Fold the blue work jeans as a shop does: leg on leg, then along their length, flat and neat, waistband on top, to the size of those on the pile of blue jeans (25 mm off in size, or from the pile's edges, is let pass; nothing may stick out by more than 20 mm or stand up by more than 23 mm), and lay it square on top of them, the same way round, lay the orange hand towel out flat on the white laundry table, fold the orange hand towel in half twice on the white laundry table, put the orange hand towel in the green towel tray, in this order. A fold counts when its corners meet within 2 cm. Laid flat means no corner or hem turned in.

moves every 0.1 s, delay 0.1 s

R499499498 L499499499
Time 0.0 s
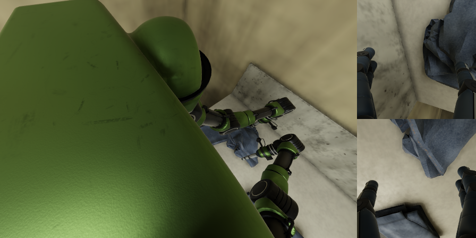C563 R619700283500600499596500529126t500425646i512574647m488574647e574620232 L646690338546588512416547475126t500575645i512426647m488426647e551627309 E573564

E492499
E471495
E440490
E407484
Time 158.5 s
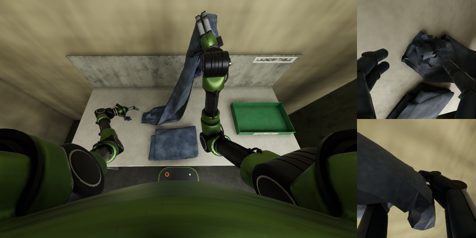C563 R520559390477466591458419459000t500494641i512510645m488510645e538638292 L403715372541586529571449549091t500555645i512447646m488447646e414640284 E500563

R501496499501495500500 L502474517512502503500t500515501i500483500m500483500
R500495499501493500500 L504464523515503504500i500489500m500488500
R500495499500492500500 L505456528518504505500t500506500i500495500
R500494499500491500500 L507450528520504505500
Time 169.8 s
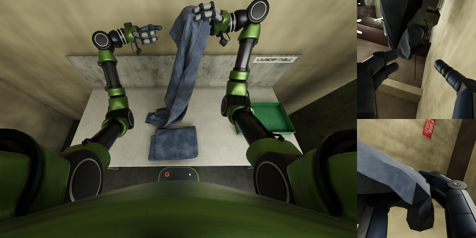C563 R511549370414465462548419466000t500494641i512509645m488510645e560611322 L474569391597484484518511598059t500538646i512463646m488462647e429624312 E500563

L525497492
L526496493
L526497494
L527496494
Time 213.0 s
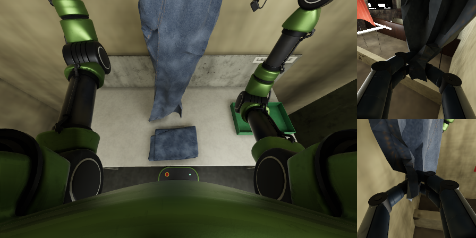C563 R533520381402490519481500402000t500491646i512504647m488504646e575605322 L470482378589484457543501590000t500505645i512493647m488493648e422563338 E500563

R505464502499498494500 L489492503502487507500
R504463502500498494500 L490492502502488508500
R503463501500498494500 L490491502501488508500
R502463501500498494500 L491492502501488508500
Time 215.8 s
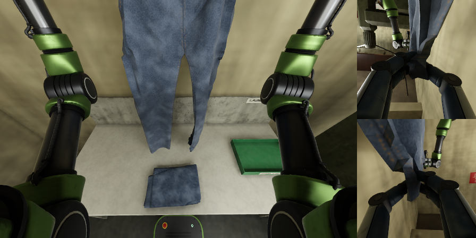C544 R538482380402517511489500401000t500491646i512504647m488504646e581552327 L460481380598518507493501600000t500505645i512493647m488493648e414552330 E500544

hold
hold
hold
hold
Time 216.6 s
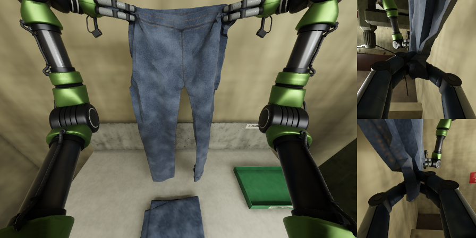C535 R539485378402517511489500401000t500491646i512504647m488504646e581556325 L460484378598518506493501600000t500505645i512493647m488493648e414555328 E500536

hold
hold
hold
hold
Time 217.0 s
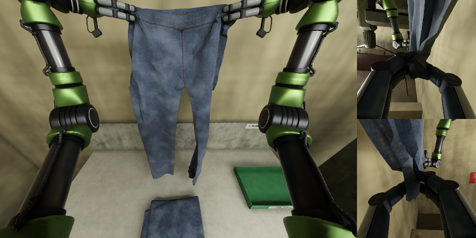C535 R538485378402517511489500401000t500491646i512504647m488504646e581556325 L460484378598518506493501600000t500505645i512493647m488493648e414555328 E500536

hold
hold
hold
hold
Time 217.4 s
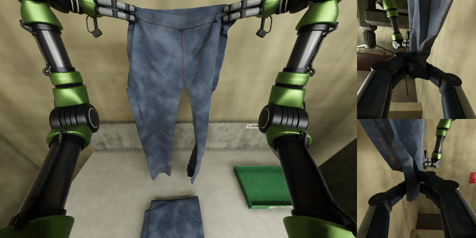C535 R538485378402517511489500401000t500491646i512504647m488504646e581556325 L460484378598518506493501600000t500505645i512493647m488493648e414555328 E500536

hold
hold
hold
hold
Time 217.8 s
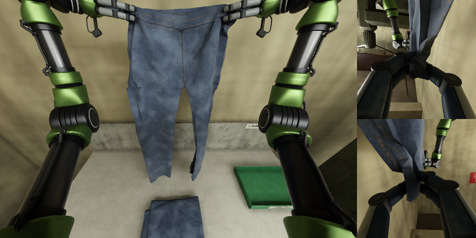C535 R538485378402517511489500401000t500491646i512504647m488504646e581556325 L460484378598518506493501600000t500505645i512493647m488493648e414555328 E500536

hold
hold
hold
hold
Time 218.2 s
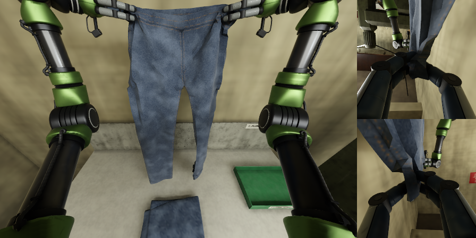C535 R539485378402517511489500401000t500491646i512504647m488504646e581556325 L460484378598518506493501600000t500505645i512493647m488493648e414555328 E500536

hold
hold
hold
hold
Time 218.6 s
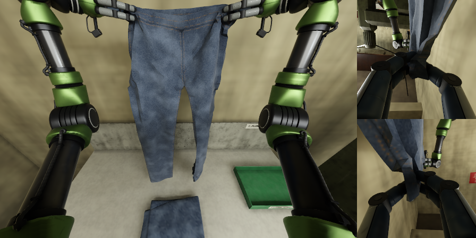C535 R539485378402517511489500401000t500491646i512504647m488504646e581556325 L460484378598518506493501600000t500505645i512493647m488493648e414555328 E500536

hold
hold
hold
hold
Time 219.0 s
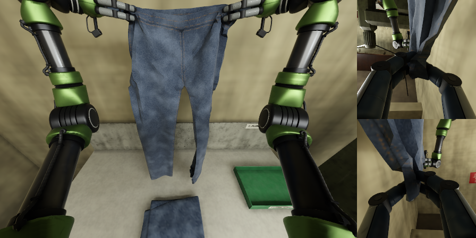C535 R538485378402517511489500401000t500491646i512504647m488504646e581556325 L460484378598518506493501600000t500505645i512493647m488493648e414555328 E500536

hold
hold
hold
hold
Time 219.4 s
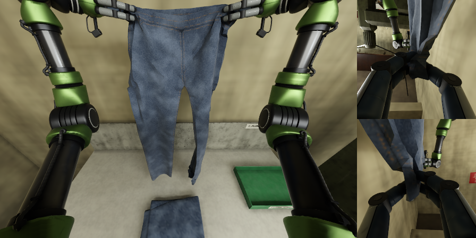C535 R538485378402517511489500401000t500491646i512504647m488504646e581556325 L460484378598518506493501600000t500505645i512493647m488493648e414555328 E500536

hold
hold
hold
hold
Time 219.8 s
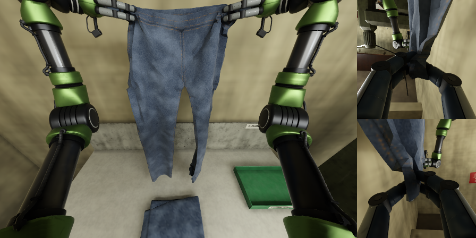C535 R539485378402517511489500401000t500491646i512504647m488504646e581556325 L460484378598518506493501600000t500505645i512493647m488493648e414555328 E500536

hold
hold
hold
hold
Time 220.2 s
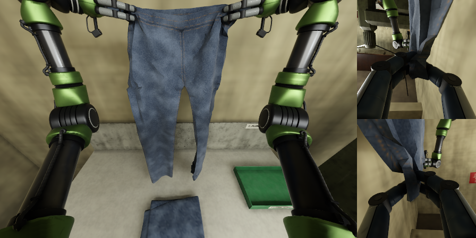C535 R539485378402517511489500401000t500491646i512504647m488504646e581556325 L460484378598518506493501600000t500505645i512493647m488493648e414555328 E500536

hold
hold
B501501502
B505507510
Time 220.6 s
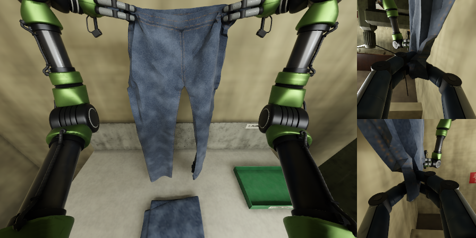C535 R539485378402517511489500401000t500491646i512504647m488504646e581556325 L460484378598518506493501600000t500505645i512493647m488493648e414555328 E500536

B510516522
B516526535
B521535547
B526543558
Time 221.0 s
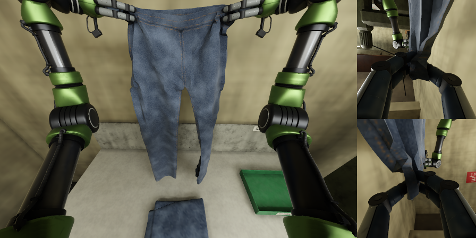C535 R538485378402516511489500401000t500491646i512504647m488504646e577556327 L460483379598519506493500600000t500505645i512493647m488493648e410555330 E500536

B529550566
B532554572
B533557576
B533558578
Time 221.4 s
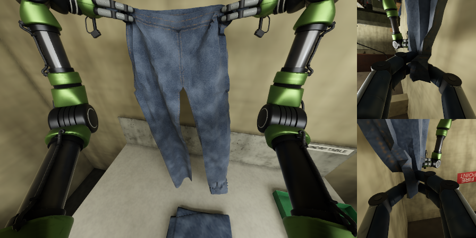C535 R537485378402517511489500401000t500491646i512504647m488504646e580555324 L459485379598518506493501600000t500505645i512493647m488493648e413555327 E500536

B532558577
B531555574
B529550569
B526544561
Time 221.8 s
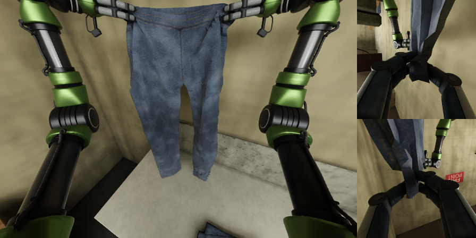C535 R539485377402517511489500401000t500491645i512504647m488504646e581556324 L460484377598518506493501600000t500505645i512493647m488493648e414555327 E500536

B523537551
B518529539
B512519526
B506509513
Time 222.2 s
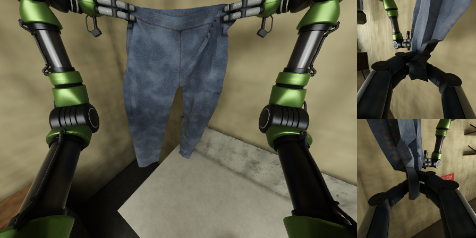C535 R539485377402517511489500401000t500491645i512504647m488504647e584556323 L461485377598517506493501600000t500505645i512493647m488493648e417555327 E500536

hold
hold
hold
hold
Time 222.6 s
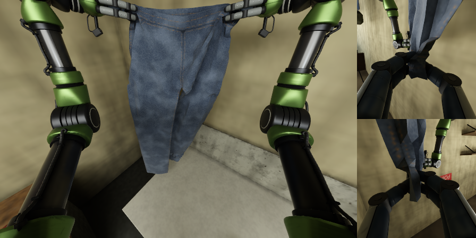C535 R540485377402516511489500401000t500492645i512504647m488504647e582556324 L461484377598518506494500600000t500505645i512493647m488493648e415555328 E500536

hold
hold
hold
hold
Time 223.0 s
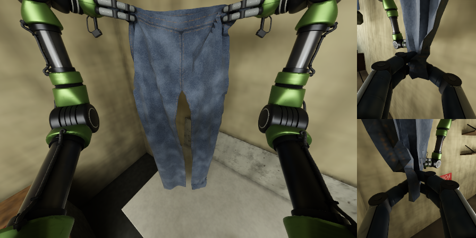C535 R538485378402517511489500401000t500492645i512504647m488504647e581556325 L460484378598518506493501600000t500505645i512493647m488493648e414555328 E500536

hold
hold
hold
hold
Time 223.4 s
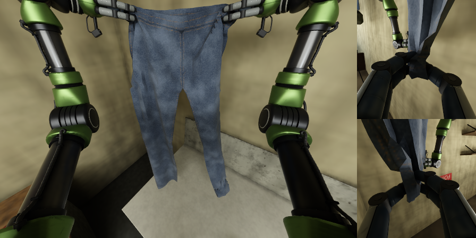C535 R539485378402517511489500401000t500492645i512504647m488504647e581556325 L460484378598518506493501600000t500505645i512493647m488493648e414555328 E500536

hold
hold
hold
hold
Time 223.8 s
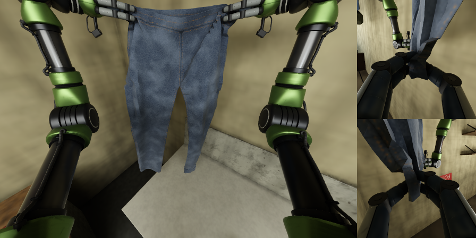C535 R538485378402517511489500401000t500492645i512504647m488504647e581556325 L460484378598518506493501600000t500505645i512493647m488493648e414555328 E500536

L501498496500500500500
R502499496501501500500
R501500497502502501500 L501498496501499501500
R500500498504503502500 L500498496503498502500
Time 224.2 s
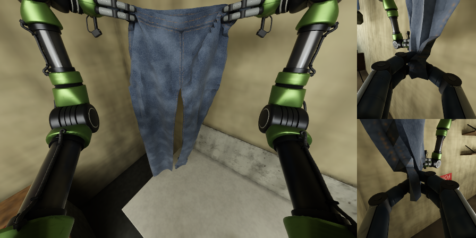C535 R538485378402517511489500401000t500492645i512504647m488504647e581556325 L460484378598518506493501600000t500505645i512493647m488493648e414555328 E500536

R499500499506505503500 L500498495505496503500
R498500500508507505500 L500498494506495504500
R498500501510510506500 L501498492508494505500
R498500501512511508500 L501498491510493506500
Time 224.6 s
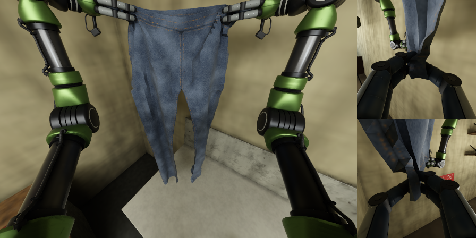C535 R538486378402513517484505401000t500492645i512504647m488504647e581560325 L460484378597521510490496599000t500505645i512493647m488493648e414556328 E500536

R498500501513511509500 L501498490511492507500
R498500501513511510500 L501498490511491507500
R497500501513511511500 L501499489512491507500
R496500502513510512500 L501499489512490507500
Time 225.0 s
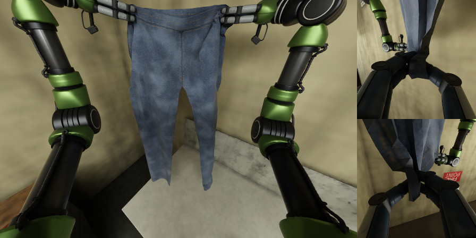C535 R538486380405502530471516406000t500492645i512504647m488504646e579570326 L461484376594526521482484597000t500505645i512493647m488493648e415557329 E500536

R496501503512510513500 L502499489512490507500
R496501503512509513500 L502499489512490507500
R496501503512509514500 L503499488512490507500
R496501503512509514500 L503499488512490507500
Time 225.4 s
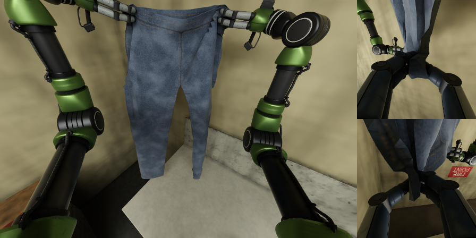C535 R537486382410485540457524413000t500492645i512504647m488504646e575582326 L461485373589529535474470592000t500505645i512493647m488493648e417559330 E500536

R495501503512509514500 L503499488512489507500
R495501503512508514500 L503499488513489506500
R495501504513508514500 L503499487513489505500
R495501504513508513500 L503499487512488505500
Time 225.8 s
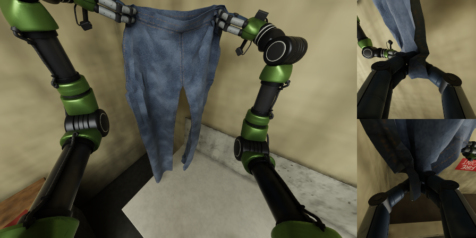C535 R535486384418466545445528421000t500491645i512504647m488504646e568593325 L462485371582530549466456583000t500505645i512493647m488493648e420562331 E500536

R494501505513509513500 L503500487512488505500
R493501506514509512500 L503500487512488504500
R493501507515509511500 L504500487512488503500
R492501507515509509500 L505500486511487503500
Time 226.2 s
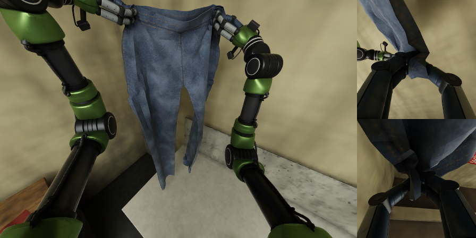C535 R534487387428449547434530431000t500491645i512504647m488504646e560602323 L463485368573526564458443571000t500505645i512493647m488493648e426566332 E500536

R492501507516510507500 L505500486510487502500
R493501506517510504500 L505500485509488501500
R494501506517511501500 L505499486508488501500
R494500506517510498500 L505500486507488500500
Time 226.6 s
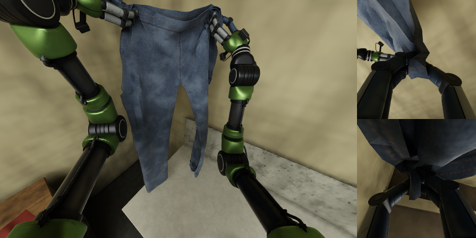C535 R532487390437435544425536445000t500492645i512504647m488504646e553608321 L464486365562519576451434557000t500505645i512493647m488493648e435569333 E500536

R495499507516510496500 L505499487506489500500
R496499507516510494500 L505500487505490499500
R496499505515509492500 L504500488504490499500
R495499504513508490500t500526485 L504500488503491498500
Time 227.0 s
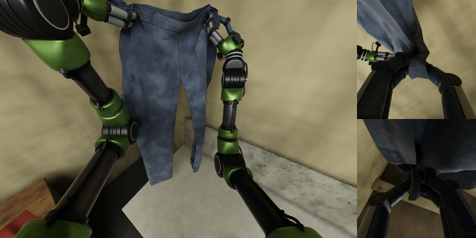C535 R530487393440430539421547461000t500492645i512504647m488504646e550609321 L465486362552513584444431546000t500505645i512493647m488493648e445571333 E500536

R495499503513507487500 L503500488502491498500
R497497503513507486500 L503500489501492498500
R498497502513507485500 L503500489500492498500
R498497502512507485500 L503500489500493497500
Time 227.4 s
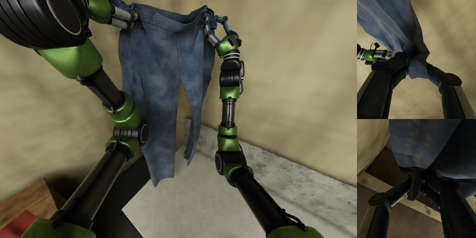C535 R528488395434433534425562476000t500492645i512504647m488504646e551606322 L466486359544510589438431538000t500505645i512493647m488493648e455572331 E500536

R498497503510506484500 L503499489500493497500
R497497503509505483500 L503499490499494497500
R497497504508505482500 L502499490499494498500
R497497504507504482500 L502499490498494498500
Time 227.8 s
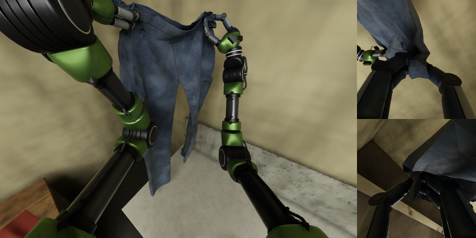C535 R527487397425442532437576489000t500492645i512504647m488504646e555601324 L467486357538509592433434534000t500505645i512493647m488493648e464572330 E500536

R496498504507504482500 L502499490498494498500
R497498503506504481500 L502499489498494498500
R497498503505504481500 L502499490498494498500
R496497503503503480500 L502499490497494498500
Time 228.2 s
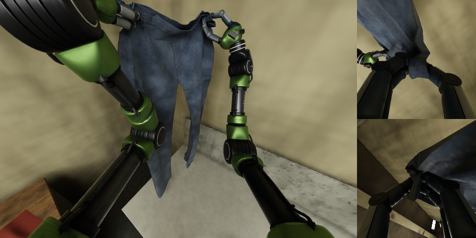C535 R526487399416456532453588498000t500492645i512504647m488504646e559594326 L467487354532511594430436531000t500505645i512493647m488493648e472570327 E500536

R496497503502503480500 L503499490497495498500
R496497502502502480500 L502499490496495498500
R495497502501502480500 L502499490496495498500
R495497502500502480500 L502499490496495498500
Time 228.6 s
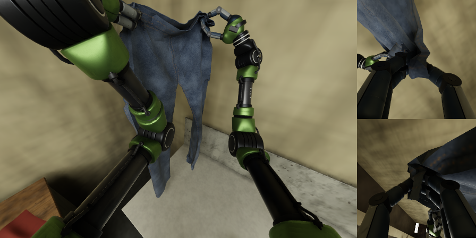C535 R525487401409475533474596501000t500492645i512505647m488504646e563586328 L468487352527514595427439529000t500505645i512493647m488493648e479568324 E500536

R494496502499502480500 L502499491496495498500
R494497503498502480500m500481490 L501499491495495498500
R494497503496502481500 L501499491495495498500
R495497502495502481500 L501499491494495499500
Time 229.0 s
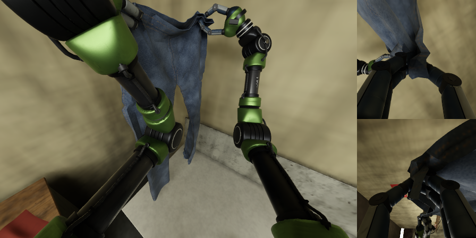C535 R524487403407496535495600500000t500492645i512505648m488505646e565575329 L469487350522518596424442528000t500505645i512493647m488493648e486565321 E500536

R495496502494502481500 L502499491494495499500
R495496502493501482500 L502498491494495499500
R494496503491501482500 L502498491494496500500
R494496503489501484500 L502498492494496500500
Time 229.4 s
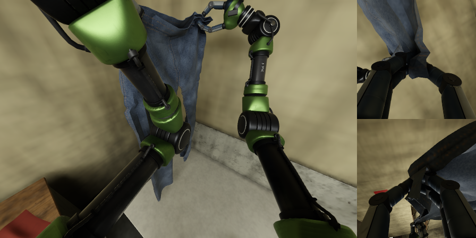C535 R522487405408518536516598493000t500493645i512505648m488505646e566562329 L470487348517524595422445528000t500505645i512493647m488493648e492561317 E500536

R494496502488501485500 L501498493494496500500
R494497501487500487500 L501498493494496500500
R495497501488500489500 L500498494495497500500
R496498500489500491500 L501499494496497500500
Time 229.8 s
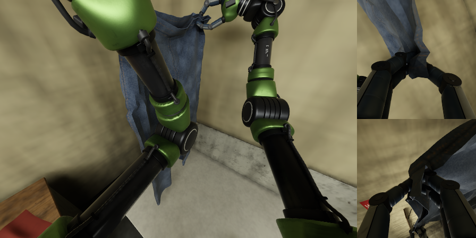C535 R521487407413537532532593480000t500493645i512505648m488505647e565548328 L471487347513531594421446528000t500505645i512493647m488493648e496558314 E500536

R496497499491500494500
R497498498493500496500
hold
hold
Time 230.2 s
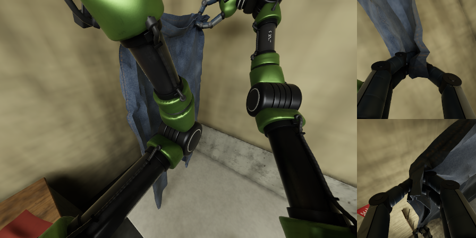C535 R520487408416547527539587470000t500493645i512505648m488505647e564536325 L471487346510534593420447528000t500505645i512493647m488493648e498556312 E500536

R498498497
hold
hold
hold
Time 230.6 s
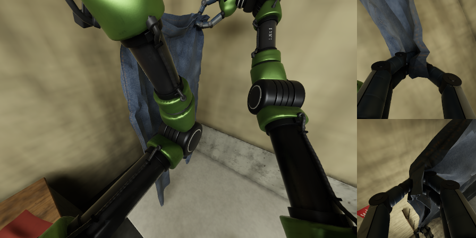C535 R520487408417548526540586468000t500493645i512505648m488505647e563534324 L471487346510535593420447528000t500505645i512493647m488493648e498556312 E500536

L498498496500500500500 E500504
E500520
E500542
E500555
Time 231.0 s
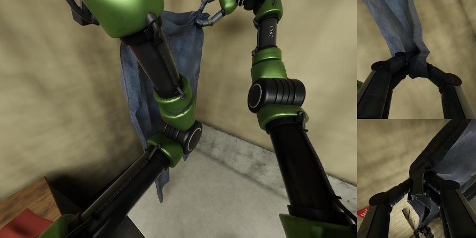C536 R520486408417548526540586468000t500493645i512505648m488505647e563534324 L471487346510535593420447528000t500505645i512493647m488493648e498556312 E500537

E500547
hold
hold
hold
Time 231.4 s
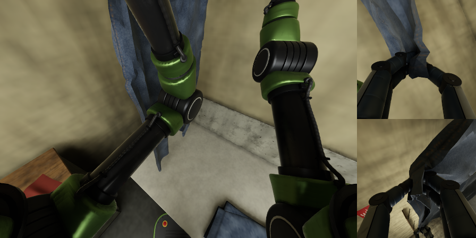C548 R520482411416548526540586468000t500493645i512505648m488505647e563530327 L471483349510535593420447528000t500505645i512493647m488493648e498551315 E500548

hold
hold
hold
hold
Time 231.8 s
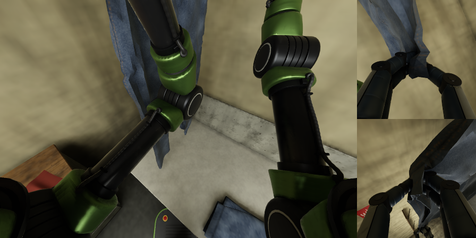C548 R520482411416548526540586468000t500493645i512505648m488505647e563530327 L471482349510535593420447528000t500505645i512493647m488493648e498551315 E500549

hold
hold
hold
hold
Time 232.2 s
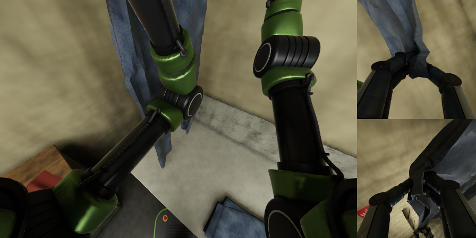C548 R520482411416548526540586468000t500493645i512505648m488505647e563530327 L471482349510535593420447528000t500505645i512493647m488493648e498551315 E500549

hold
L499499497
R500502494500500499500 L501502495499500500500
R503505492499500499500 L503505492
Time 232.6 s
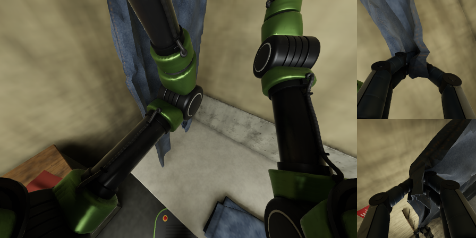C548 R520482411416548526540586468000t500493645i512505648m488505647e563530327 L471482349510535593420447528000t500505645i512493647m488493648e498551315 E500549

R508510489498499498500 L507510489498501500500
R512514487497499498500 L511514486498501500500
R517519484497499497500 L517519484497501500500
R520523481496498496500 L521523481496502500500
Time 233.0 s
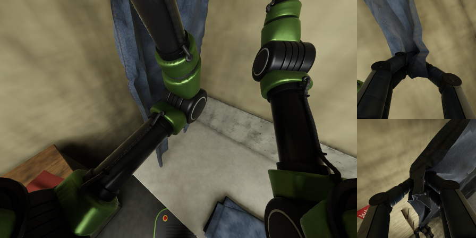C548 R522485409417550524542585467000t500493645i512505648m488505647e565534329 L473485347511536592420448530000t500505645i512493647m488493648e501553313 E500549

R522525479495498496500 L522525480496502500500
R522526479495497495500 L522526479495502500500
R522527478495497495500 L521526479495502500500
R521526478495497495500 L521526479495502500500
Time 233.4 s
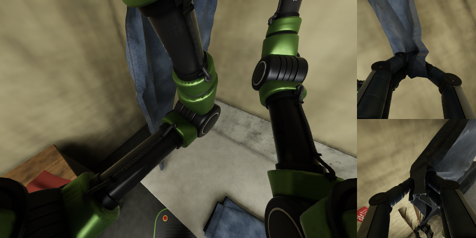C548 R529493404419555520546581463000t500493645i512505648m488505647e569543330 L480494341513540591421449534000t500505645i512493647m488493648e510559305 E500549

R522526478495498496500 L520526480495502500500
R522526479494498496500 L521527480495502500500
R523526479495498495500 L521527480495502500500
R523526479495497495500 L522527479495502500500
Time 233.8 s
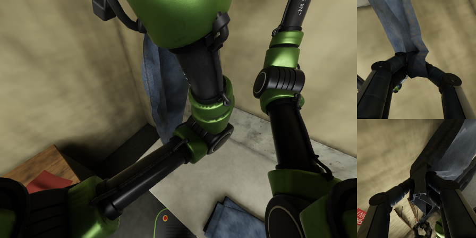C548 R536502397421560515550577460000t500493645i512505648m488505647e575552330 L487503335515545588422451538000t500505645i512493647m488493648e517565296 E500549

R523526479495497495500 L522527479496502500500
R522526479494497495500 L523526479496502500500
R521526479494498495500 L522527479495502500500
R521525479495498496500 L521526479495502500500
